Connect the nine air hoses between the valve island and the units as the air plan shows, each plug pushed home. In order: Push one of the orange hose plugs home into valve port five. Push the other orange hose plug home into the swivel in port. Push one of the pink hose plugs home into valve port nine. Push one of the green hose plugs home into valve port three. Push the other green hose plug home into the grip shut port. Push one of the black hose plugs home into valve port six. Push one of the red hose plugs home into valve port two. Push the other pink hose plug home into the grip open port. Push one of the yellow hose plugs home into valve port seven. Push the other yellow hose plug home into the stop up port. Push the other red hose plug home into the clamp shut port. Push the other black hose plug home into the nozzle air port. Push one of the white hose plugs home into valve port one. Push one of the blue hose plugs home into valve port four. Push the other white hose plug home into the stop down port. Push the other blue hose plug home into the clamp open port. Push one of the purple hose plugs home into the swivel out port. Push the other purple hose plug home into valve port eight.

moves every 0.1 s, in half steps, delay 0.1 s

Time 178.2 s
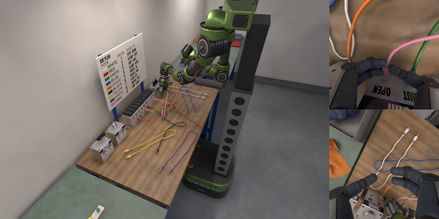C538 R546692630517599503518500402026t500478629i512521630m488521630e610679585 L491733611506599516454517413005t500516627i512497628m488492631e532659541

L465492514
hold
L483494506
L494494503
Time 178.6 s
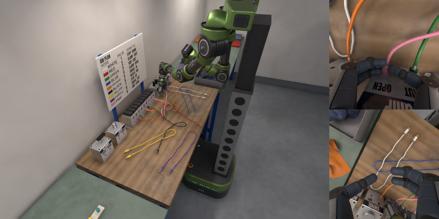C538 R547692630517599503518500402026t500478629i512521630m488521630e610679585 L489733612506599515454517413005t500515627i512496629m488491631e530656544

L502494500
L502494498
hold
hold
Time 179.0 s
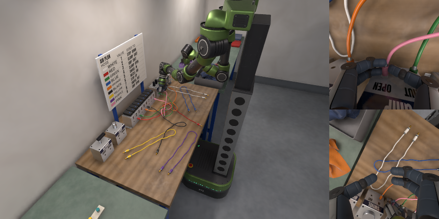C538 R546693630517598503518500402026t500478629i512521630m488521630e610679585 L489733612506599516454517413005t500515627i512496629m488491632e531657542

hold
hold
L502498498
hold
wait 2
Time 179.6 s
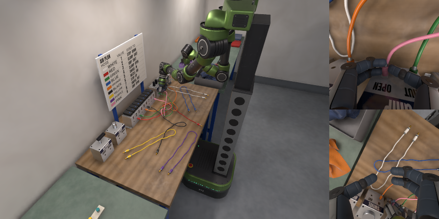C538 R546692630517599503518500402026t500478629i512521630m488521630e610679585 L489733612506599516454517413005t500515627i512496629m488491632e531657542

Li500508496m500514492
Lt500491495i500505497m500511493
Lt500497499i500496500m500501497
Lt500505502i500490501m500491499
Lt500507503i500485502m500490499
Lt500507502i500484501m500488499
Lt500505502i500490501m500493500
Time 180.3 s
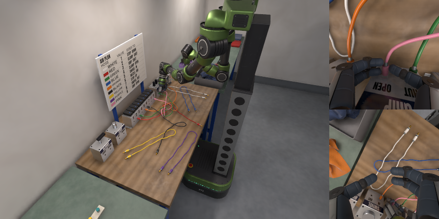C538 R546692630517599503518500402026t500478629i512521630m488521630e610679585 L489733612506599516454517413015t500519628i512488630m488485631e531657542

Lt500501500i500496500m500497500
hold
L501488494
L503474490502500502500
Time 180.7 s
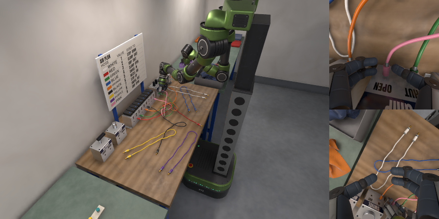C538 R546693630517599503518500402026t500478629i512521630m488521630e610679585 L490733612506599516454517413027t500523630i512479630m488479630e531657542

L503456475504500501500
L503442455506498501500
L492446422508494503500
L480462386509490505500
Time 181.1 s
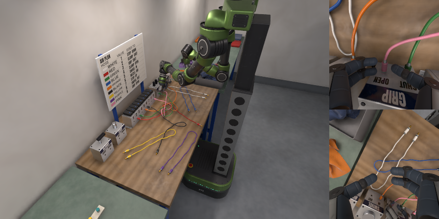C538 R546693630517599503518499402026t500478629i512521630m488521630e610679585 L490728610505598518454518413027t500522629i512479630m488479630e533661537

L466480357509484509500
L456490340509480509500
L451496333509476509500
L449496333507472509500
